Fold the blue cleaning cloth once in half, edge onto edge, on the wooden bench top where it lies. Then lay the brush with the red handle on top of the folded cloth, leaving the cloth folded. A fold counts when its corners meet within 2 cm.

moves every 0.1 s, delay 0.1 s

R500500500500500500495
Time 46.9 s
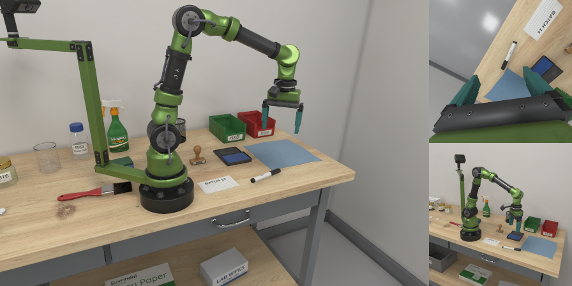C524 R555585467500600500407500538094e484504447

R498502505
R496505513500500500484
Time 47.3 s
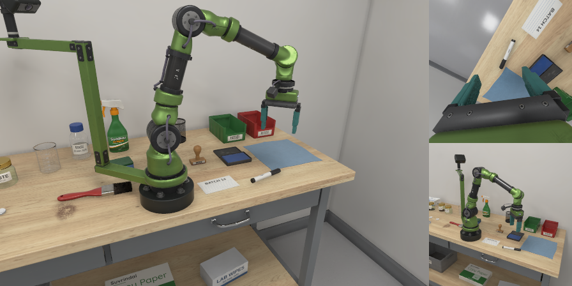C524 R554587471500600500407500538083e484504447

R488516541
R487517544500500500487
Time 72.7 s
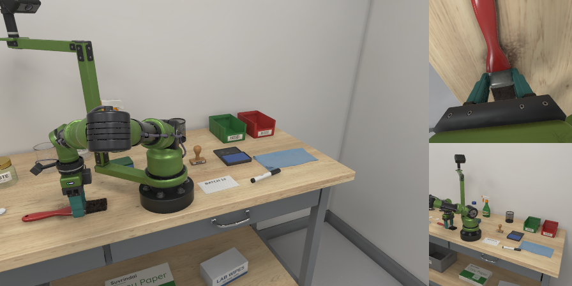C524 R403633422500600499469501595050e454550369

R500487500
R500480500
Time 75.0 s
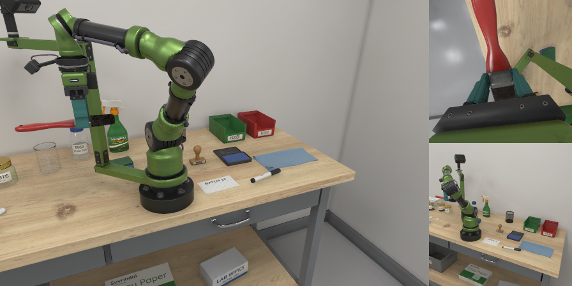C524 R420562421499600500464500593050e490524392

R538470528e511502504
R540477532e509502504
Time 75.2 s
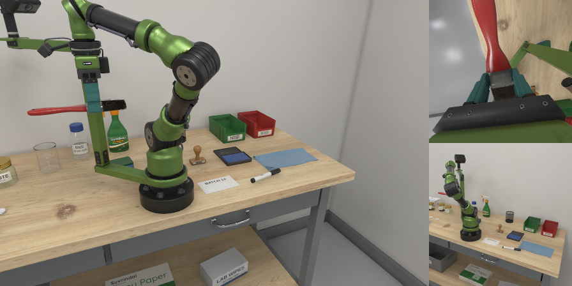C524 R427554426499600500464499593050e493524393

R540483535500500499500e505501502
R540487538e500500500
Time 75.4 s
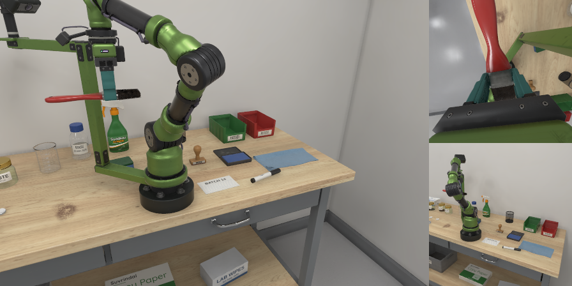C524 R436549433499600500464500593050e495525394

R539492541e491498496
R539497542e483496495
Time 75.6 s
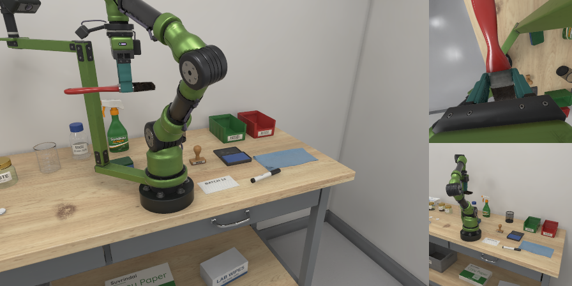C524 R444546441499600500464500593050e495525394

R539502542e486493501
R538506542e494490508
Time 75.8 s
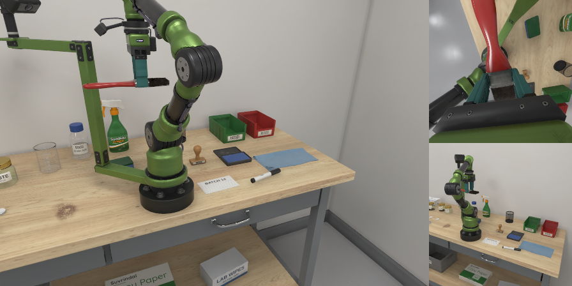C524 R452545450499600500464500593050e492524393

R538510542501498499500e498489512
R538514540e499490513
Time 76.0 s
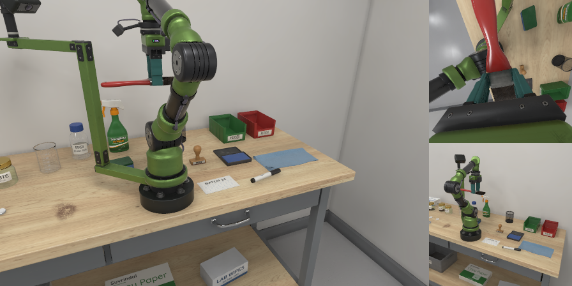C524 R460546458499600500464500593050e491522395

R539518537501498500500e500491513
R540522534e501491514
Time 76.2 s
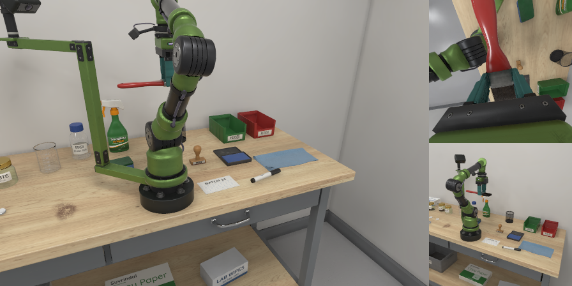C524 R468549467500600500463500593050e490520398

R541525531e494489513
R542527528500498499500e488487514
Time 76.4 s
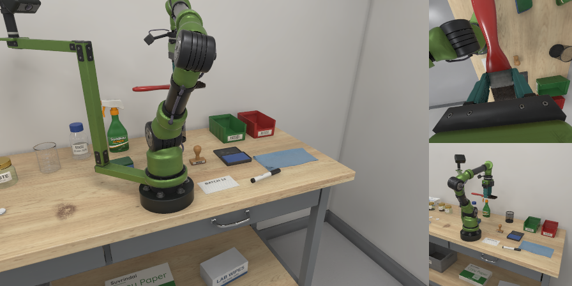C524 R477554474499600500462500593050e491518401

R543528525
R543529523
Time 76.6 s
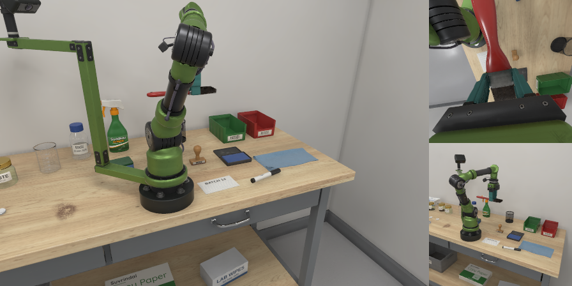C524 R486559480499600499461501592050e488515404

R543530521501499500500e495488523
R545530520e490485528
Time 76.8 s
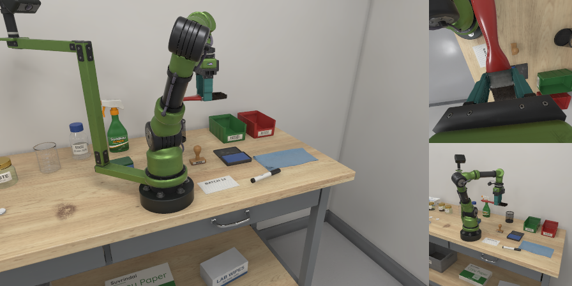C524 R495566485500600499461501592050e487512409

R545530519e485483537
R543529517e477481548
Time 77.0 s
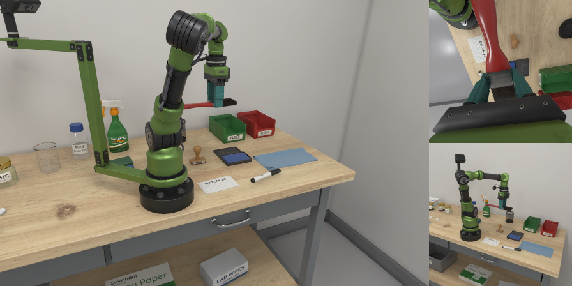C524 R504572489499600499461501592050e486509415

R536523513e474484550
R528517510e473489550
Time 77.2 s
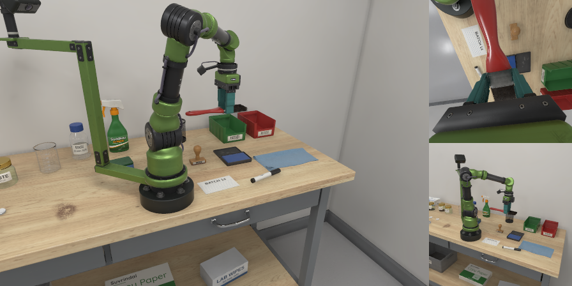C524 R514579493499600499460501592050e481505425

R523513509
R522512508e461501572
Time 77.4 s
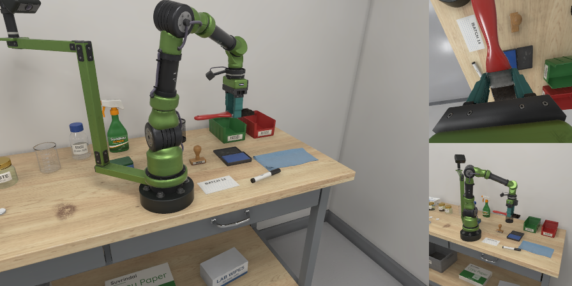C524 R520582495499600499461500592050e475502436

R528515510e472512580
R536522511e496521578
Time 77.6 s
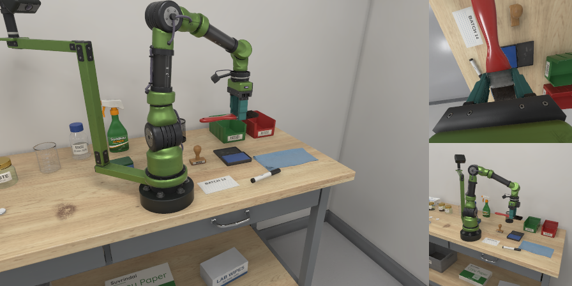C524 R524585497500600500460500592050e466502451

R542526513e518524562
R545528514
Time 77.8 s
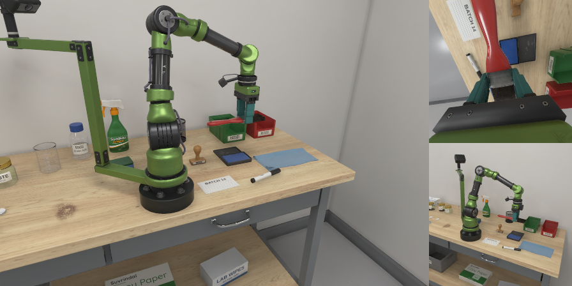C524 R532589499499600499460500592050e465507468

R546529514
R546530514501500499500
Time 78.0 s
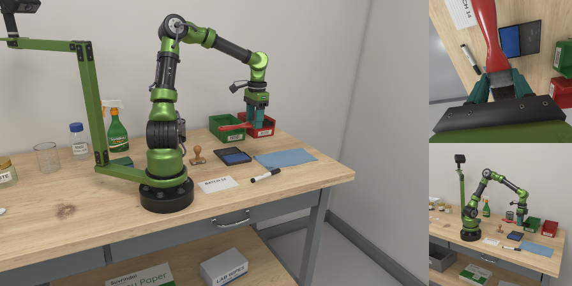C524 R541596502499600499460500592050e472512479

R545530514
R545531514
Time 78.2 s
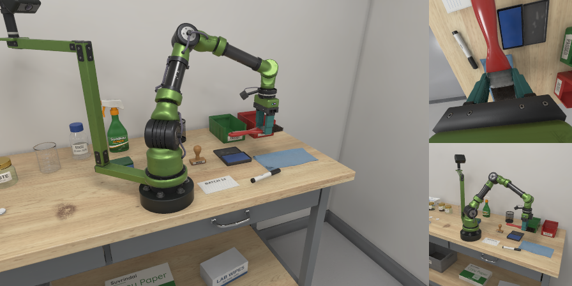C524 R551602504499600500460500592050e480519487

R544532513
R544533513
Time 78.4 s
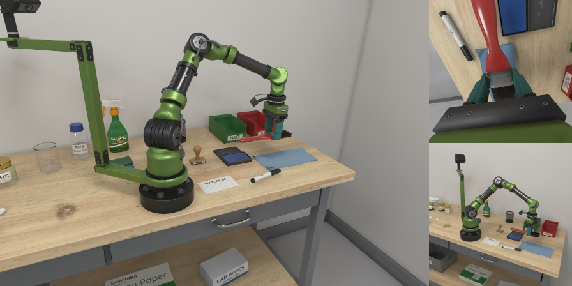C524 R561609507499600500460500592050e489526492

R541534513
R536535511
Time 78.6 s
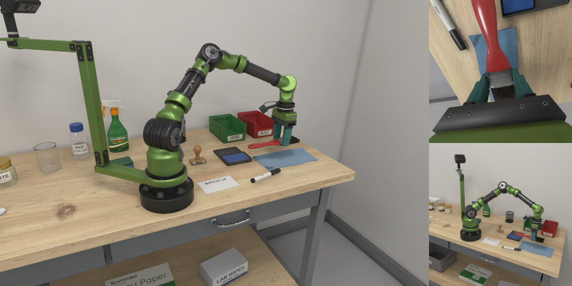C524 R570616510499600500460500592050e498534494

R527532509501501499500
R516524506
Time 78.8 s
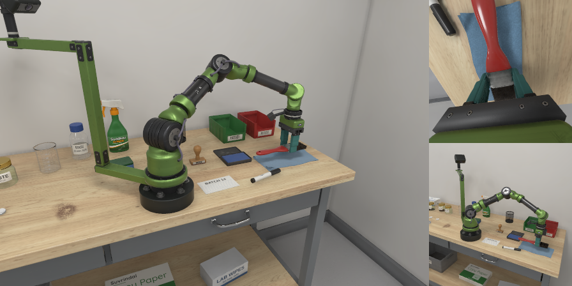C524 R578624512499600500460500592050e506543495

R507515504
hold
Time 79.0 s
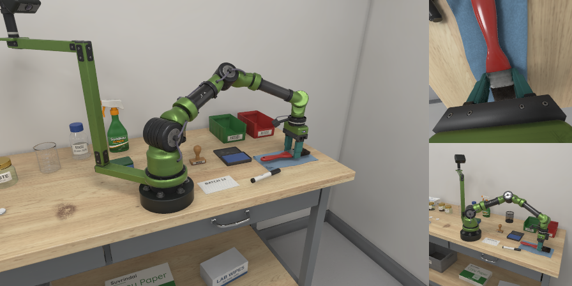C524 R582631513499600500461499592050e511549495

hold
hold
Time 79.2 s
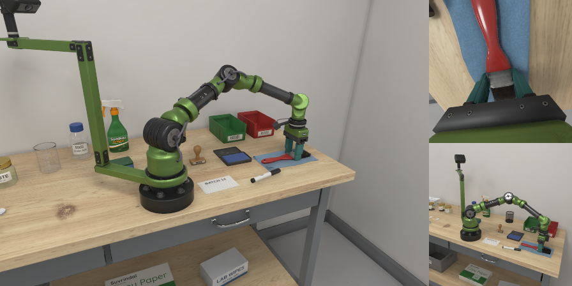C524 R583632513500600501461499592050e511550495

hold
hold
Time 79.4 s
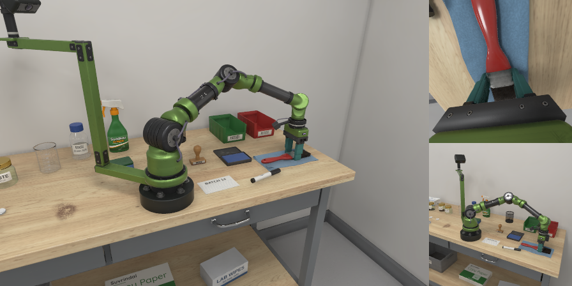C524 R582632513500600501461499592050e511549495

R500500500500500500520
hold
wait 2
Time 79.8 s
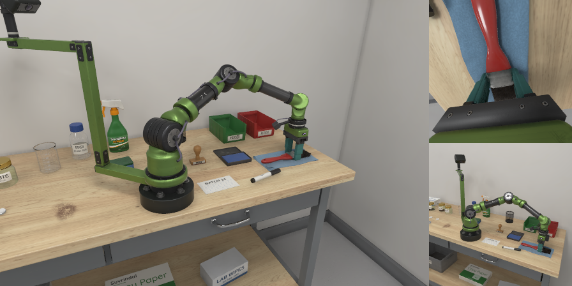C524 R582632513500600501461499592050e511549495

hold
hold
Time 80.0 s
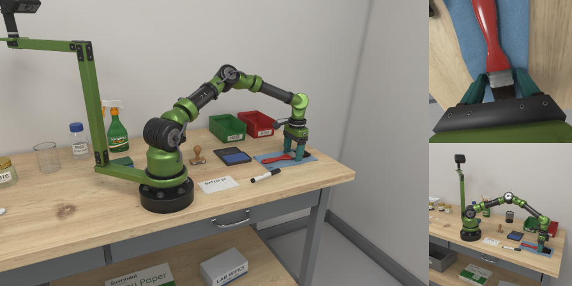C524 R582632513500600501461499592070e511549495

R500499500
R500492500
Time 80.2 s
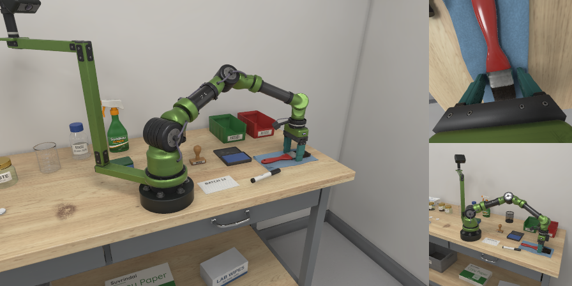C524 R582632513500600501461499592070e511549495

R499482500e496494501
R497469499
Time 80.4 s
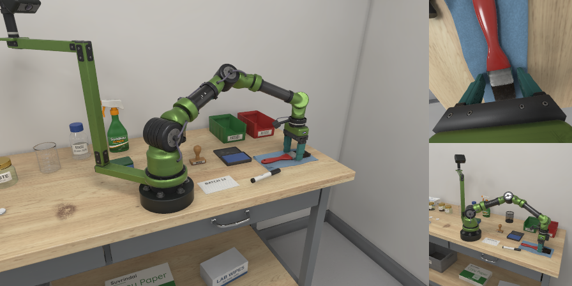C524 R582630513500600501461499592070e511549495

R493459496
R487455492
